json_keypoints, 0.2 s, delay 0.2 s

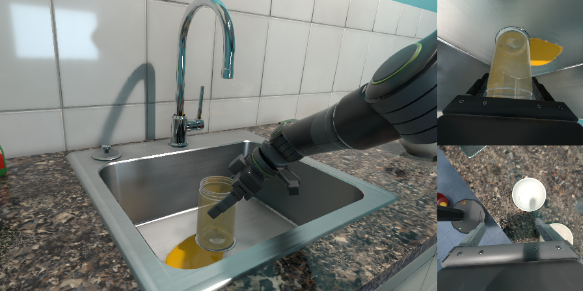R 602 11 1143, -5 41 -91, 98 20 4, 110. L 334 693 845, 0 65 -76, -100 0 0, 88. Camera -260 617 1190, 93 13 -34, 17 -98 8
{"right": {"points": [607.6, -38.4, 1251.6, 538.5, -2.1, 1139.7, 665.6, 24.6, 1145.4]}, "left": {"points": [333.5, 615.5, 936.6, 280.1, 693.1, 844.7, 387.9, 692.9, 845.2]}}

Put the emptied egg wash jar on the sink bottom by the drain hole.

{"right": {"points": [608.2, -36.6, 1251.0, 539.1, -0.2, 1139.0, 666.2, 26.5, 1144.7]}, "left": {"points": [333.4, 616.5, 937.1, 284.5, 693.6, 844.9, 383.1, 693.4, 845.2]}}
